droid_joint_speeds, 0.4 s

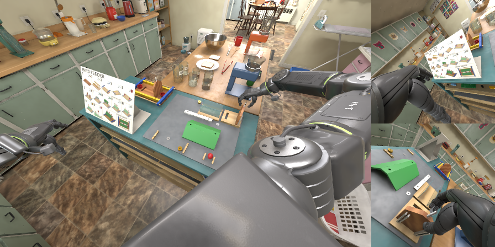R joints 49 101 -81 75 150 -50 -85, 343 -614 153, 0 0 -100, 87 49 0, 32, tips 13 17 105, 20 62 105, 5 61 105, -9 34 56, -18 33 50. L joints 91 62 -94 125 43 -56 63, 532 171 276, 25 -6 -97, -93 25 -26, 81, tips 13 10 103, 18 -89 104, 3 -90 105, -11 -90 102, -24 -88 86. Torso joints 837. Base. Head -35 52. Camera 114 -45 640, 50 -35 -79, -57 -82 0

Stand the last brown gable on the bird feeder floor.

[-0.02, -0.09, -0.10, -0.08, 0.08, 0.05, -0.13, 0.60, 0.000, 0.000, 0.000, 0.000, 0.000, 0.000, 0.000, 0.000, 0.000, 0.000, 0.000, 0.000, 0.000, 0.000, 0.000, 0.00, 0.00, 0.00, 0.00, 0.00, 0.00, 0.00, 0.00, 0.000, 0.000, 0.000, 0.000, 0.000, 0.000, 0.000, 0.000, 0.000, 0.000, 0.000, 0.000, 0.000, 0.000, 0.000, 0.000, 0.000, 0.000, 0.000, 0.00, 0.00]
